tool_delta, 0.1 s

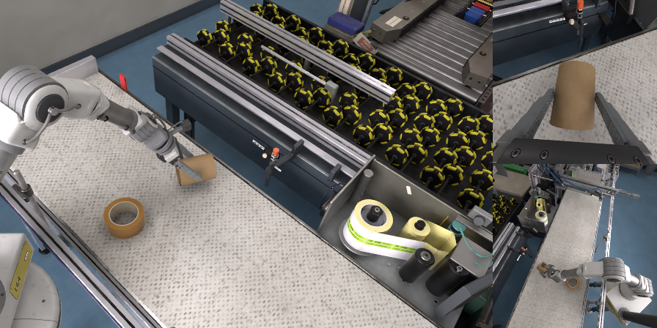R -66 930 771, 52 83 20, 36 0 -93, 78. Camera 1017, 8 76 65, 99 -10 0

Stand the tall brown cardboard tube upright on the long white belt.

R495528494489500517497
